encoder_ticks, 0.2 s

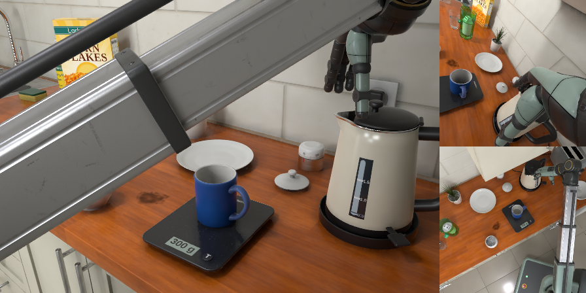R joints 75 115 191 191 38 -102 -59, 342 -665 286, 1 7 -100, 100 -5 1, 96, tips 15 -12 123, 21 106 124, 4 106 125, -13 107 122. Torso joints 561. Camera -170 -433 450, 91 -9 -41, -11 -99 -2
2905,3353,191,191,2476,886,1377,96,15,-12,123,21,106,124,4,106,125,-13,107,122,561

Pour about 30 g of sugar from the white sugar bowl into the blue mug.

2865,3346,166,166,2484,903,1464,96,15,-12,123,21,106,124,4,106,125,-13,107,122,561
